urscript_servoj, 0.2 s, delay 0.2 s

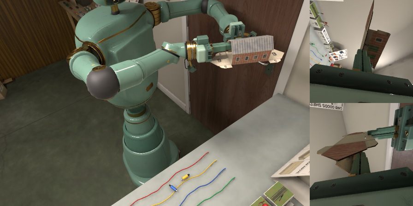R joints 111 30 -104 120 19 -63 -64, 530 22 1341, 83 56 0, -55 83 -10, 1. L joints 88 53 -86 107 -18 3 14, 560 86 1298, 55 -83 0, 0 0 100, 1. Torso joints 435. Base. Camera 726 -660 1737, -48 56 -68, 83 55 -13
servoj([1.9389, 0.5290, -1.8238, 2.0981, 0.3328, -1.1022, -1.1123]) # right
rq_move(253) # right
servoj([1.5336, 0.9258, -1.5036, 1.8658, -0.3170, 0.0539, 0.2365]) # left
rq_move(253) # left
set_torso([0.435])
set_base([0.000, 0.000, 0.0000])

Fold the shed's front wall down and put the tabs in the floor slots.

servoj([1.8486, 0.5112, -1.7683, 2.1053, 0.3124, -1.1561, -0.9998]) # right
rq_move(254) # right
servoj([1.5364, 0.9246, -1.5039, 1.8595, -0.3160, 0.0692, 0.2379]) # left
rq_move(255) # left
set_base([0.000, 0.000, -0.0001])
